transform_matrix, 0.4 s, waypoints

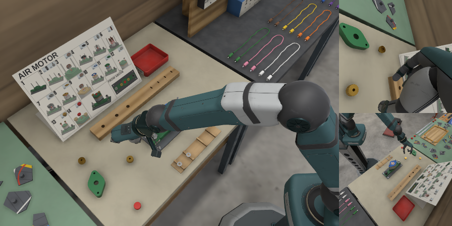R 639 -244 123, 0 -28 -96, 100 -5 1, 28, tips 15 17 124, 15 77 126, 6 44 75. Base. Camera 514 238 964, -2 -58 -82, -100 3 0
matrix: 0.051 0.999 0.001 0.639 0.959 -0.049 -0.279 -0.244 -0.279 0.015 -0.960 0.123; gripper: 0.028; thumb: 0.015 0.017 0.124; index: 0.015 0.077 0.126; middle: 0.006 0.044 0.075
base: 0.000 0.000 0.000

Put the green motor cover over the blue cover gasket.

matrix: -0.196 0.974 0.110 0.713 0.893 0.224 -0.390 -0.179 -0.405 0.022 -0.914 0.084; gripper: 0.039; thumb: 0.015 0.007 0.124; index: 0.015 0.087 0.126
